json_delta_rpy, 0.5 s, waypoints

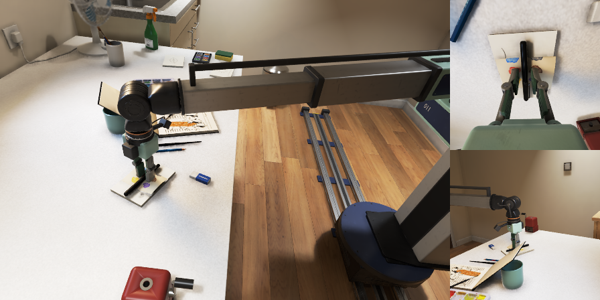R 1052 278 30, 0 0 -100, -91 42 0, 22. Camera 844 788 564, -1 -77 -63, -99 -7 9

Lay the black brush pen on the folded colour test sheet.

{"arm": {"position": {"x": -6.3, "y": -1.3, "z": 35.9}, "grip": 0.42}}
